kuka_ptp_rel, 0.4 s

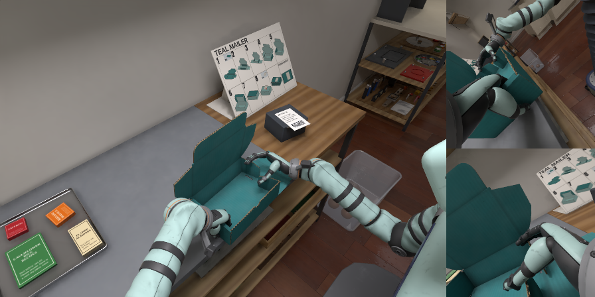R joints 12 13 1 108 68 -40 50, 538 -154 924, 39 91 -17, 92 -38 9, 62, tips 3 -10 101, 17 60 105, 7 70 107. L joints 65 46 -61 97 107 -65 -13, 472 52 867, 1 0 -100, -6 100 0, 6, tips 13 -32 103, 20 -51 105, 4 -52 104. Torso joints 234. Base. Camera 170 332 1575, 52 -51 -68, -70 -72 0

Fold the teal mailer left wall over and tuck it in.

R: PTP_REL {A1 -0.50, A2 0.00, A3 -0.20, A4 0.13, A5 0.19, A6 0.38, A7 -0.50}
R: GRIP(59.9)
L: GRIP(0.0)
L: SET_thumb({thumb_x -0.3, thumb_y 3.7, thumb_z 1.4})
L: SET_index({index_x -1.2, index_y -1.9, index_z 1.3})
L: SET_middle({middle_x -1.0, middle_y -2.6, middle_z 1.4})
